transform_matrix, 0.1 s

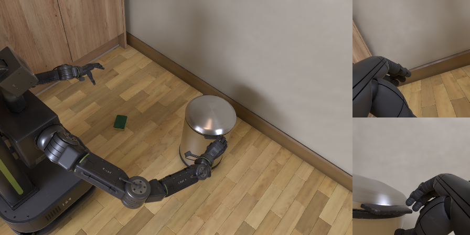R 607 -552 350, 76 34 -55, 65 -29 71, 36, tips 12 15 104, 18 64 105, 3 64 105, -11 64 102, -23 66 92. L 550 193 285, 45 -28 -85, -89 -26 -38, 81, tips 13 10 103, 18 -89 104, 3 -90 105, -11 -90 102, -24 -88 86. Camera -171 -857 1518, 51 35 -79, 65 -76 8
right matrix: -0.082 0.646 0.759 0.607 0.893 -0.291 0.344 -0.552 0.443 0.706 -0.553 0.350; gripper: 0.036; thumb: 0.012 0.015 0.104; index: 0.018 0.064 0.105; middle: 0.003 0.064 0.105; ring: -0.011 0.064 0.102; little: -0.023 0.066 0.092
left matrix: 0.117 -0.886 0.448 0.550 -0.923 -0.263 -0.281 0.193 0.367 -0.381 -0.849 0.285; gripper: 0.081; thumb: 0.013 0.010 0.103; index: 0.018 -0.089 0.104; middle: 0.003 -0.090 0.105; ring: -0.011 -0.090 0.102; little: -0.024 -0.088 0.086

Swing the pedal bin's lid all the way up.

right matrix: -0.097 0.644 0.759 0.618 0.898 -0.273 0.346 -0.540 0.430 0.715 -0.552 0.359; thumb: 0.013 0.015 0.104
left matrix: 0.117 -0.886 0.448 0.550 -0.923 -0.264 -0.282 0.193 0.368 -0.380 -0.849 0.285
